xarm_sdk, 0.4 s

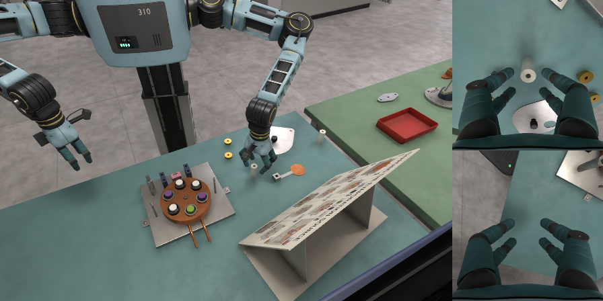R 424 -194 1029, 0 0 -100, 74 67 0, 38, tips 18 -27 131, 19 27 131, -19 28 131, -19 -27 131. L 409 340 904, -1 0 -100, -65 -76 0, 42, tips 19 29 131, 19 -29 131, -19 -28 131, -19 28 131. Base. Camera 955 197 1555, -69 5 -72, 11 99 -3
right.set_servo_cartesian([424.0, -194.2, 1029.1, -179.9, -0.1, 131.9])
right.set_gripper_position(292)
right.move_thumb(18.4, -27.3, 131.2)
right.move_index(18.6, 27.4, 130.8)
right.move_middle(-18.6, 27.5, 130.9)
right.move_ring(-18.6, -27.5, 131.2)
left.set_servo_cartesian([409.1, 340.1, 904.3, 179.7, 0.6, -40.7])
left.set_gripper_position(316)
left.move_thumb(18.5, 28.9, 130.9)
left.move_index(18.6, -28.8, 131.5)
left.move_middle(-18.6, -28.5, 131.2)
left.move_ring(-18.6, 28.4, 131.2)
base.move(0.0, 0.0, 0.0)

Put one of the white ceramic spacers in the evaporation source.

right.set_servo_cartesian([423.6, -194.2, 1029.2, -180.0, -0.2, 131.9])
right.set_gripper_position(294)
right.move_index(18.6, 28.2, 131.2)
right.move_middle(-18.6, 27.8, 130.9)
right.move_ring(-18.6, -27.3, 131.2)
left.set_servo_cartesian([408.9, 339.8, 900.6, 179.9, 0.4, -40.7])
left.move_thumb(18.5, 29.0, 130.8)
left.move_index(18.6, -29.1, 131.4)
left.move_middle(-18.6, -28.7, 131.1)
left.move_ring(-18.6, 28.6, 131.1)
base.move(0.0, 0.2, 0.0)
